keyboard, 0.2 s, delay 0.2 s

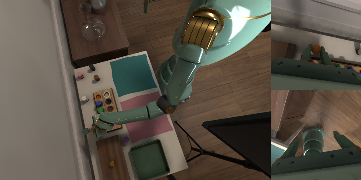R 98 777 819, 0 100 0, 48 0 88, 110. L -232 871 24, -48 86 -14, -27 1 96, 28. Base. Camera 1738, 0 96 28, 100 0 0

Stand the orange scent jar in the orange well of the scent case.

L> r37 w3 x9
